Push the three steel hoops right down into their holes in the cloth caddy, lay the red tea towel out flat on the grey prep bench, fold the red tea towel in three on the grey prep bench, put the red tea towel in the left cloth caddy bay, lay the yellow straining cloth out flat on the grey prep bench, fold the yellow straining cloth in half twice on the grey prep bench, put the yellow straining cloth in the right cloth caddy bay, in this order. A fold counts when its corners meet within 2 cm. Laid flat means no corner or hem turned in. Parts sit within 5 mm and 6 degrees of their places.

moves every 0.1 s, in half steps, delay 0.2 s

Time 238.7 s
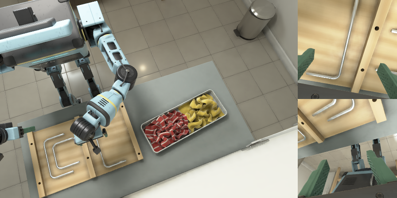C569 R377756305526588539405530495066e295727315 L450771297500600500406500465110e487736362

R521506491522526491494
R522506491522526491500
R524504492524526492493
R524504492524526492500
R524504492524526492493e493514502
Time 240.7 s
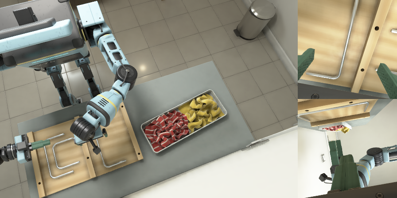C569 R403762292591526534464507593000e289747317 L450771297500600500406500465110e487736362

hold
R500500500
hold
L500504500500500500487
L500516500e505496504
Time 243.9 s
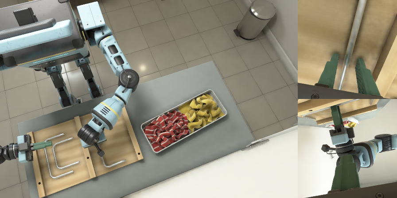C569 R405762291594521526473500596000e288749317 L449800298500600500407500464025e489749364

hold
hold
L500502500
hold
L500502500
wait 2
L500500500500500500492
L500498500500500500478
hold
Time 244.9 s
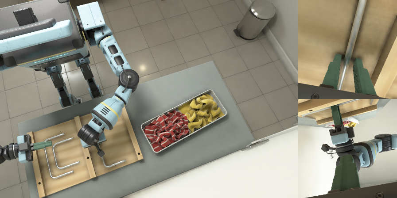C569 R405762291594521526473500596000e288749318 L449800298500600500407500464022e489749364

hold
hold
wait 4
L499496502499500504500
L499490502498500506500
L501484503497500508500
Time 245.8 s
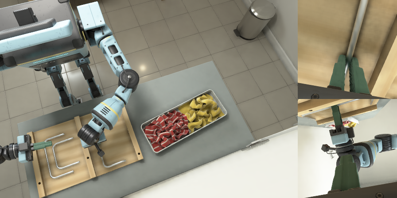C569 R405762291594521526473500596000e288749317 L449800298500600500407500464009e489749364

L502478501495500509500
L503476499494500511500
L503476499496500511500
L502482501498500510500
L499488502498500506500
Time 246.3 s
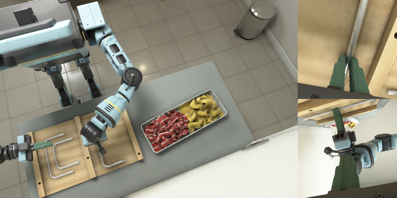C569 R405762291594521526473500596000e288749317 L449796298492600496407492464009e493748366

L500494500499500504500
hold
L502500501
hold
L499498502
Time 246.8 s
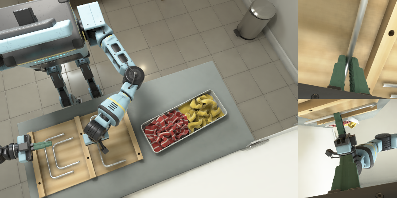C569 R405762291594521526473500596000e288749317 L450793298487599495408486464009e495748367

L502490501498500506500
L506478502494500511500e520494516
L509472503491500518500
L511466504490500526500
L514464507490502528500
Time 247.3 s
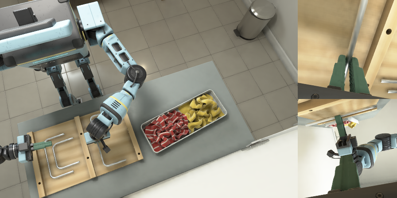C569 R405762291594521526473500596000e288748318 L450790299481598492409480465009e497748369

L517460506490502528500
L521462508490500526500
L522466510490500528500
L523470513490500528500
R502500501 L526472512490500528500
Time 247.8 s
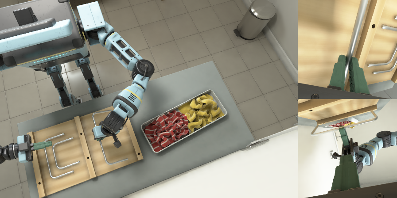C569 R405762291594521526473500596000e288748318 L454781300459590484416456468009e506751378

R511500504501498498500 L526474512490500526500e526512539
R523502508 L526476512490500526500
R538504512501500496500 L527474512488500527500
R549506516502498494500 L529476513490500528500
R553504518502498494500 L530474511490500528500
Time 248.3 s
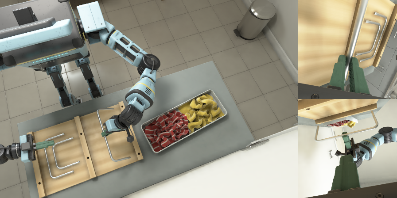C569 R409762292594520527472500596000e290749317 L462773304436572475432431475009e514755389

R554504516501498496500 L532476512490500528500
R556506515501498496500 L533482514490500528500
R556504515502500494500 L534486517490500526500
R557504513502500494500 L537488516490500526500
R555502512500498494500 L537488516490500528500
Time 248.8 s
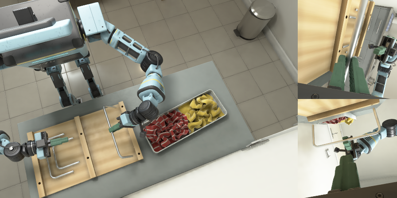C569 R422764296594516529470500596000e300753313 L470767307421552469451415482009e518761398

R555504512e547508490 L538492514490500528500
R553504513501498496500 L538492514488500527500e502520522
R552502511502498494500 L539494515488500527500
R552504511502500494500 L539496515490500528500
R553504513502500494500 L534502512490500526500
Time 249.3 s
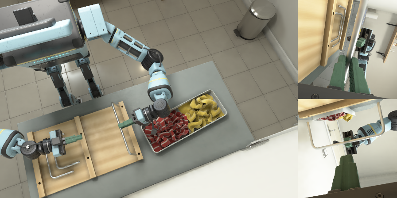C569 R439765300594510531469500595000e313757310 L481764312410524464477403493009e519768405

R550504514502498494500 L528504510490500526500
R541504511 L523510508493500519500
R531502509501500498500 L517516506497500509500
R515500506 L507510505499500504500
hold
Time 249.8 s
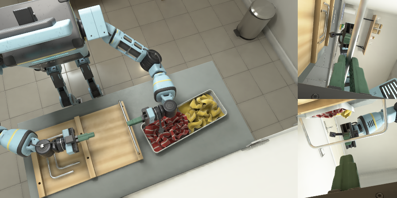C569 R452766303594506532468500595000e326761310 L489765315407501463498400501009e517774408

hold
hold
hold
L502502501502502501500
L504504501503502499500
L502504501
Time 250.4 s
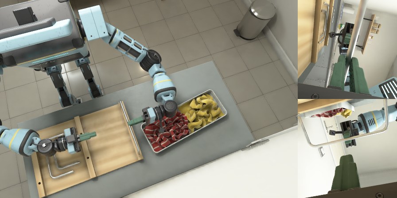C569 R453766303595505532468500595000e328762310 L490766315407500463499400501009e517775408

L501504503501502498500
L499504502
hold
hold
hold
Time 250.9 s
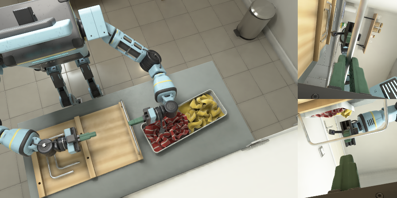C569 R453766303595506532468500595000e328762310 L490767316406502465498400500009e517775407

L500500500502500501500
L501500498
L501502498
L500504500
L500504500
L500504500
hold
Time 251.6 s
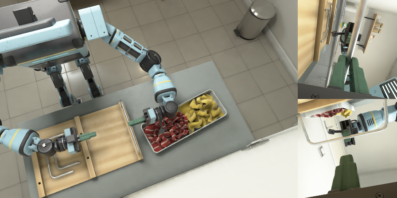C569 R453766303595506532468500595000e328762310 L490768315406502465498400499009e516775407

hold
hold
L500504500
L500508500
L499510502
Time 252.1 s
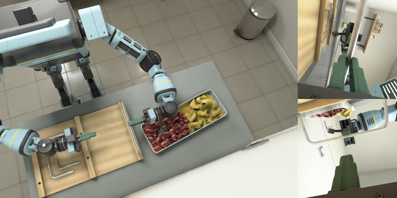C569 R453766303595506532468500595000e328762310 L490769315406502465498400499009e516775407

L499508502
L499506502
L502506501500500500500
L502508501
L500508500
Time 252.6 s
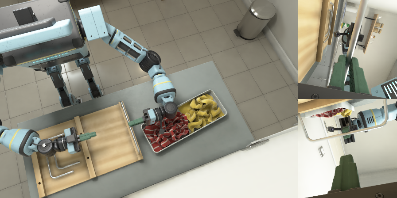C569 R453766303595506532468500595000e328762310 L490771316406502465498400499009e516776407

hold
hold
hold
L500504500
L501506503
L499508502
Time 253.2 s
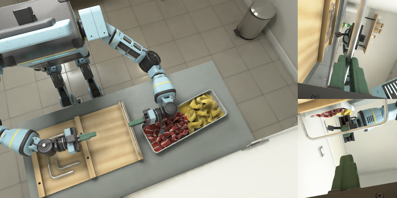C569 R453766303595506532468500595000e328762310 L490772316406502465498400499009e516776407

L500506500
hold
hold
L498506499
L498510499
hold
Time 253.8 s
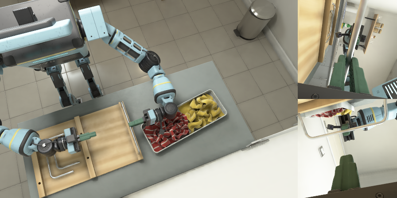C569 R453766303595506532468500595000e328762310 L490773316406502465499400499009e515777407

hold
L498512499
L500514500
L500518500
L500520500
hold
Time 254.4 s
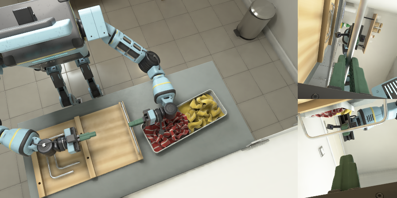C569 R453766304595505532468500595000e328762310 L490773316406500465500400500009e515777407

hold
L500516500
L500510500
L500504500
L502500501
L502496501
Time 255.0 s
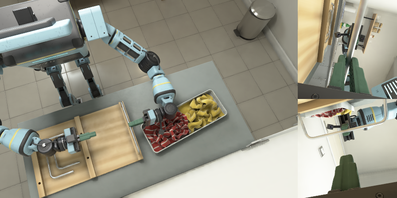C569 R453766304595505532468500595000e328762310 L490773316406500465500400500009e515778407

L500492500e508490503
hold
hold
hold
L500506500
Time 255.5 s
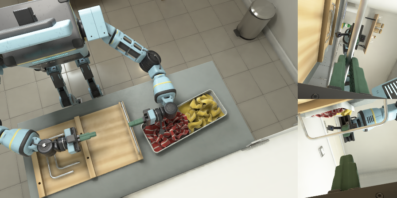C569 R453766303595506532468500595000e328762310 L490773316406502465498400499009e516776408

R500500500 L502514501
L502516501
L500520500
L498524499
L498530499
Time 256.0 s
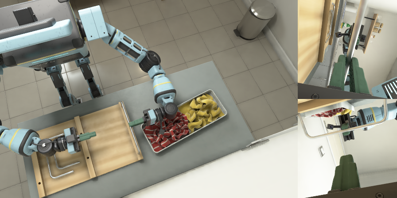C569 R453766303595505532468500595000e328762310 L491773316406501465499400500009e516777407

L500532500
L500534500
hold
hold
L500538500
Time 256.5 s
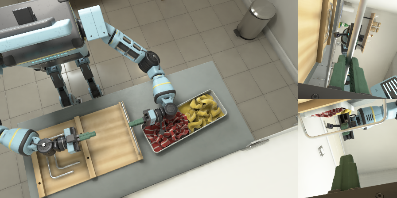C569 R452766304595505532468500595000e328762310 L491773316406498465501400502009e515778407

L501540498
L499544497
L499546497
L501548498
hold
hold
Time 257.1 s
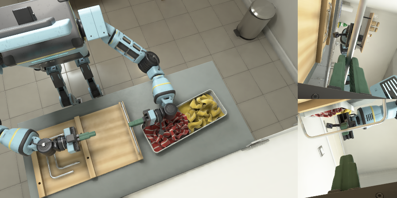C569 R452766304595505532468500595000e328762310 L490773316407497465503400502009e515778407

L500538500
L500530500
L500522500
L500512500
L498504499
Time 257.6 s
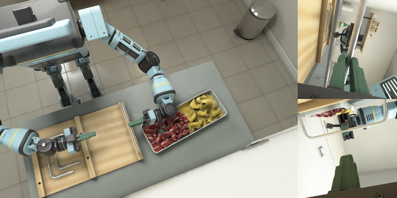C569 R452766304595505532468500595000e328762310 L490773316406498465502400502009e515778407

L501498498
L503492499
L502488501
hold
hold
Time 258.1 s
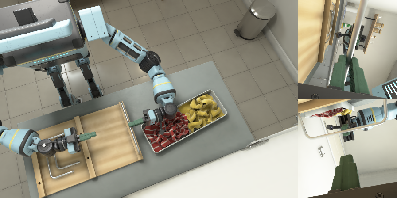C569 R453766303595506532468500595000e328762310 L490773315406502465498400499009e516777407

L500500500
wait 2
L500494500
L500488500
L500484500
L500484500
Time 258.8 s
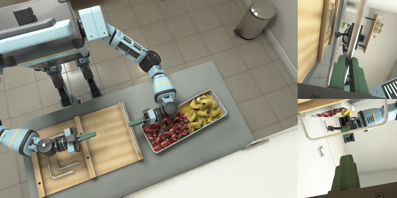C569 R453766303595506532468500595000e328762310 L490771315406502465498400499009e516776407

L501484498
L501488498
L500492500
L502494501
L502500501
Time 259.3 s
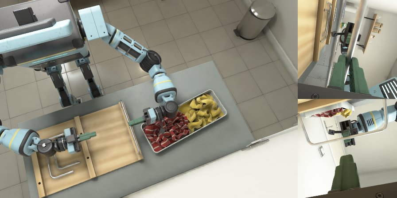C569 R453766303595506532468500595000e328762310 L490767315406502465498400499009e517775407

L499506502
hold
hold
hold
L500502500
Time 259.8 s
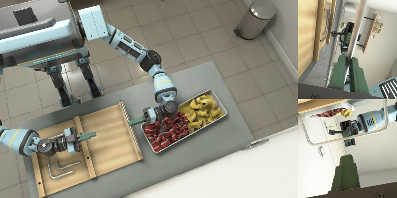C569 R453766303595506532468500595000e328762310 L490767315406502465498400499009e517775407

L499504502499500502500
L499506502
L500506500
L501506498
L502506501
hold
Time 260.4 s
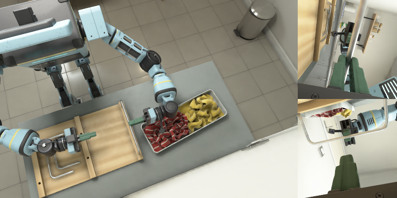C569 R453766303595506532468500595000e328762310 L490768316406501465499400499009e516776407

hold
hold
L500508500
L500514500e500498500
L500518500
L500516500
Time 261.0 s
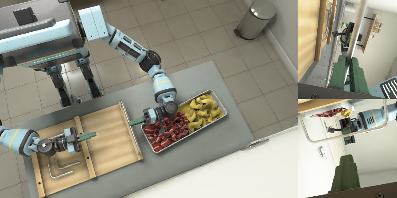C569 R453766303595505532468500595000e328762310 L491769316406501465499400500009e516776407

L498518499
L497514501
L497514501
L498518499
hold
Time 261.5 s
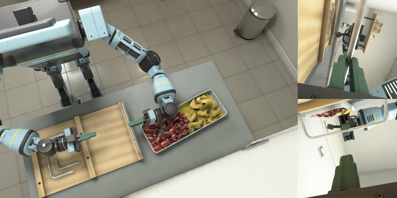C569 R453766303595505532468500595000e328762310 L490773316406501465499400500009e516777408

hold
hold
L500512500
L501504503
L502498501
L502494501
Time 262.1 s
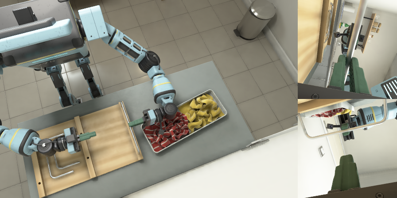C569 R453766304595505532468500595000e328762310 L490773316406499465501400501009e515777407

L501492498
L500492500
L500496500
hold
hold
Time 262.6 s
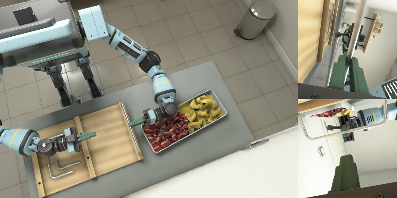C569 R453766303595505532468500595000e328762310 L490772316406501465499400499009e516776407

L500506500
L498510499
L498512499
L498510499
L498510499
hold
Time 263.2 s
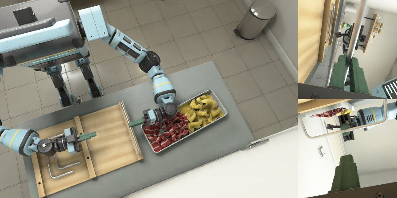C569 R453766303595506532468500595000e328761310 L490773315406501465499400500009e515777407

L500508500
L500504500
hold
hold
L500504500501500498521
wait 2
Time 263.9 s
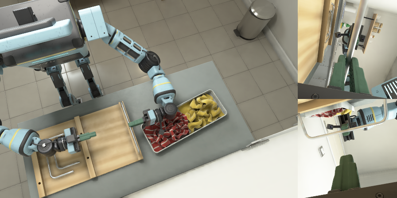C569 R453766303595505532468500595000e328762310 L490773315406500465500400500009e515777407

hold
L503500503500500500504
L507500505
L519500507500500500506
L536498513
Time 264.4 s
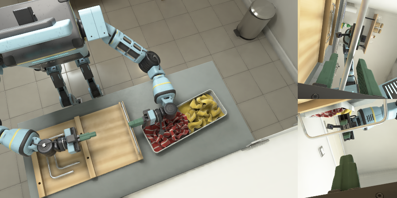C569 R453766303595505532468500595000e328762310 L490774316406501465499400500034e515777407

L545490517500500500510
L547480517
L536480513
L517490506
L504498501
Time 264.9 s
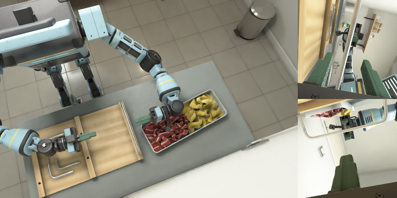C569 R453766303595506532468500595000e328762310 L500772319406501465499400500050e517774408

hold
hold
R484500492498500506514 L500490500506500502503e508490503
R465498485494500515510 L500480500511500504510
R447498481491500524500e457428488 L500474500519500507500
R440500478489500530506 L503474499524500509507e498498495
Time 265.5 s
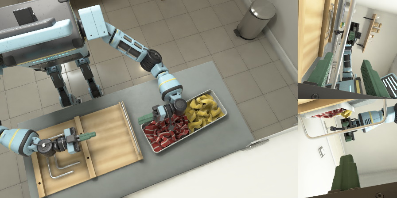C569 R452766303594507532468500595003e326760310 L502770320406501465500400498053e518773408

R436496472489500534500 L502472501524500509500
R435494469489500536512 L500472500526500512507
R432490471488500534500 L502466501526498512500
R430494470489500534506 L500470500526498510507
R430496470489498534500e481428512 L500468500524500509500
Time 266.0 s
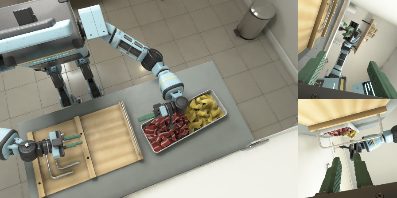C569 R435765296588536530468500595023e315739308 L502762320406501465508403477074e519770407

R436498472487498534500 L499468497524500511507e497496490
R447498476486490527500 L499470497526500512500
R459504483485480518500 L497474497526500510503
R472508490482474513500 L495478496525498507500
R482508496481472510504 L489486494525498507500
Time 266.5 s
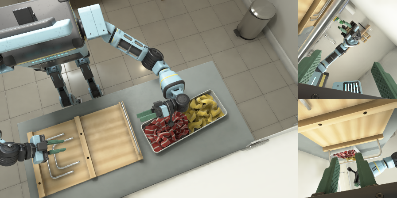C569 R418764288573563526465501594029e310723311 L502753320406500465517413454088e519768407

R488510498482470508500 L484492492525496507500
R491512497482470508500 L480494490526496505505
R489514496482470508500 L478498490526496503500
R489512496484470509500 L476498489526494503500
R487512495484470509500 L476498489526494503500
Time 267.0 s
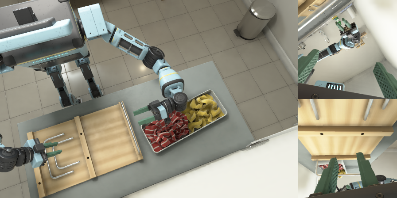C569 R412766287559575532441512580033e315722310 L499750318407503463524428435096e520766408

R487512495482470508500 L476498489526496505504
R487512495482470508503 L476498489526496505500
R487512495482470508500 L474500488526496503500
R486512493482470508494 L476500491526496503500
R486512493482470508500 L476500491526494503504
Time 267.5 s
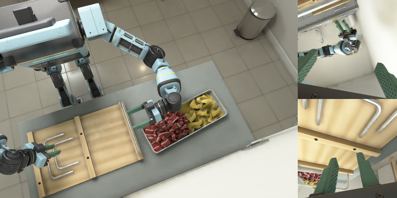C569 R409769285544583534422517560033e321722310 L493749315409509460529445421100e521764408

R486510493482470508500 L476500491526494503500
R488510493482470508500 L474500488526496505500
R488510493482470508500e518486502 L474500488524496505500e503484492
R488510491482470508500 L474498488525496503504
R488508493482472508500 L476498491526494503500
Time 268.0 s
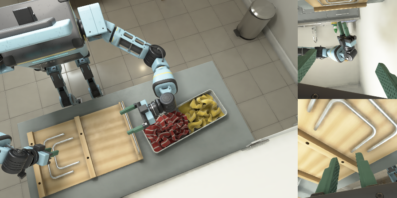C569 R405773283527592528406519529030e325721310 L485749312410516459535470411104e521762407

R488510493484472509500 L474502490526494503500
R488510491481470510500 L470506489526496505500
R488510491482470508500 L467512486522496504500
R488510491482470508500 L461522484512498502500
R488512491482470508500 L453530483
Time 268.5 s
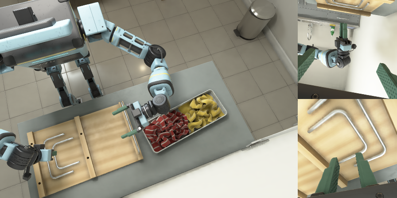C569 R401775281512598518401513498030e328718310 L478750309411523460539494408108e521758405

R490514492482470508500 L447536481
R492520493484472509503 L444540477
R494530493487480506500 L446538478
R495540496492488504500e501508498 L450534479
R496546499497494501495 L458528480e487508482
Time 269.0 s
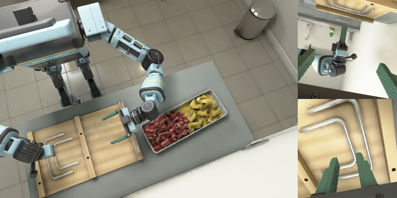C569 R399779279502600504405503469030e329717311 L465758304411524461540500408108e518763400

R497542501 L468522484
R497524501 L485508490
L494510498503500499500
hold
hold
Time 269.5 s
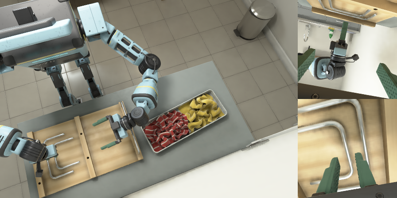C569 R398790279500600500407500464028e329720310 L455765299411524461540500408108e515766396

R500500500
hold
hold
R500514500500500500503
R500528500500500500497
R500536500
